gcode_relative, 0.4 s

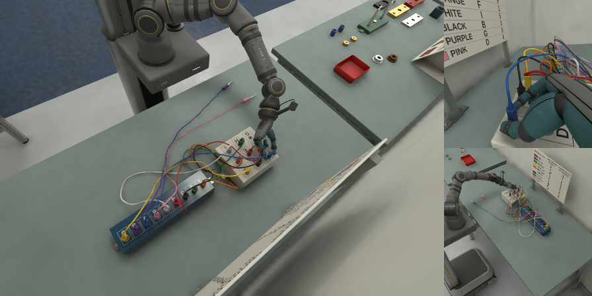R 667 60 88, 79 -9 -61, -7 -100 7, 12, tips 13 22 105, 13 57 105, 6 36 55. Base. Camera 804 -329 747, -33 36 -87, 62 78 10

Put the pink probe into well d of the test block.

G91 G1 X-7.1 Y1.9 Z8.4 A0.0 B0.0 C0.0 S13.1
M100 (index) 0.4 -1.2 0.0
M100 (middle) -1.0 2.3 3.2
